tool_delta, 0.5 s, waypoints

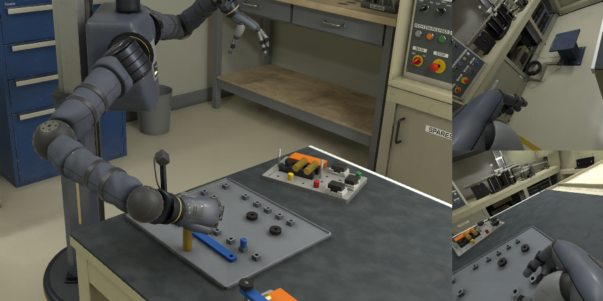R -24 696 1224, 6 58 82, 100 2 -9, 14, tips 15 26 125, 16 67 126, 6 43 74, -10 40 66, -21 40 59. L 93 546 2090, 0 100 0, -100 0 -3, 96, tips 15 12 123, 21 -106 124, 4 -106 125, -12 -107 122, -28 -104 102. Base. Camera 802, 1 41 91, 100 -3 0

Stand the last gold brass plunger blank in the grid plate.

R455461477501510497499t500500500i500500500m500500500r500500500l499500499 L500500500 B500500500
